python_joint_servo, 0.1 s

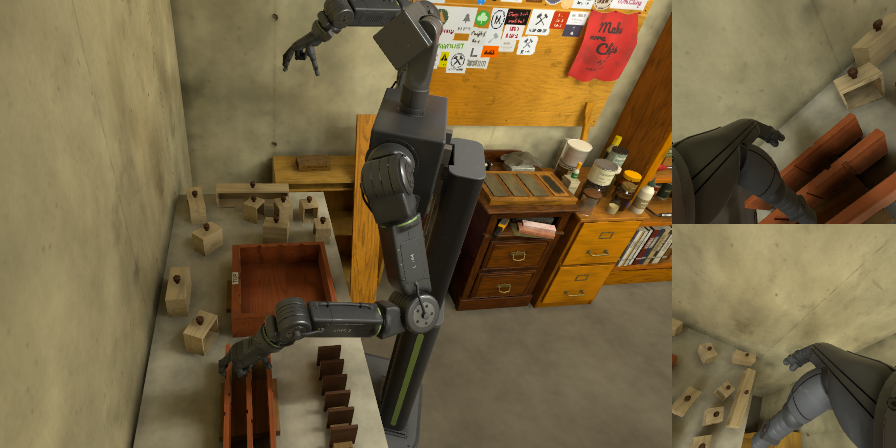R joints 6 121 26 127 107 -67 49, 399 -269 580, 0 0 -100, 100 0 0, 81, tips 13 -11 103, 20 89 104, 5 89 105, -8 33 56, -18 33 50. L joints -27 15 44 119 35 -68 -7, 298 480 157, 1 -1 -100, -93 -37 -1, 81, tips 13 11 103, 20 -89 104, 5 -90 105, -8 -34 56, -17 -32 50. Torso joints 940. Base. Camera 43 1064 1068, 12 -78 -61, -97 -21 9
right.servo_j([0.101, 2.110, 0.446, 2.215, 1.859, -1.176, 0.847])
right.gripper.move(0.081)
right.move_thumb(0.013, -0.011, 0.103)
right.move_index(0.020, 0.089, 0.104)
right.move_middle(0.005, 0.089, 0.105)
right.move_ring(-0.008, 0.033, 0.056)
right.move_little(-0.018, 0.033, 0.050)
left.servo_j([-0.477, 0.258, 0.762, 2.076, 0.614, -1.185, -0.121])
left.gripper.move(0.081)
left.move_thumb(0.013, 0.011, 0.103)
left.move_index(0.020, -0.089, 0.104)
left.move_middle(0.005, -0.090, 0.105)
left.move_ring(-0.008, -0.034, 0.056)
left.move_little(-0.017, -0.032, 0.050)
torso.move(0.940)
base.move(0.000, 0.000, 0.000)

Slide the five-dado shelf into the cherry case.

right.move_thumb(0.013, -0.010, 0.103)
right.move_index(0.019, 0.089, 0.104)
right.move_ring(-0.008, 0.033, 0.055)
right.move_little(-0.018, 0.032, 0.050)
left.servo_j([-0.484, 0.255, 0.765, 2.079, 0.600, -1.187, -0.119])
left.move_thumb(0.013, 0.010, 0.103)
left.move_index(0.019, -0.089, 0.104)
left.move_ring(-0.009, -0.034, 0.056)
left.move_little(-0.017, -0.032, 0.051)
